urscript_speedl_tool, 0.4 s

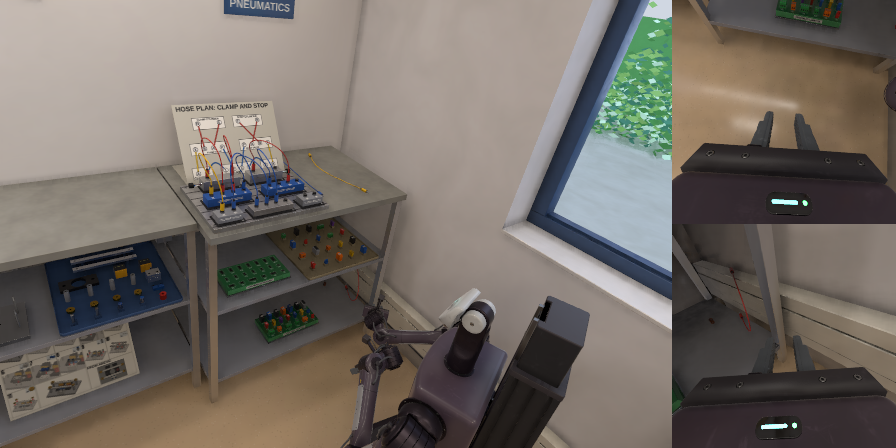R 372 1305 1498, 22 42 88, 97 0 -24, 26. L 247 1229 1066, -39 82 43, 75 1 66, 30. Base. Camera 1612, 7 51 86, 99 -14 0

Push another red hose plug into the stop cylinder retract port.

speedl(in_tool([-0.002, -0.001, 0.002, 0.00, 0.00, 0.00]), a=5) # right
rq_move(196) # right
speedl(in_tool([0.000, 0.000, 0.002, 0.00, 0.00, 0.00]), a=5) # left
rq_move(185) # left
set_base([0.179, -0.066, -0.005])
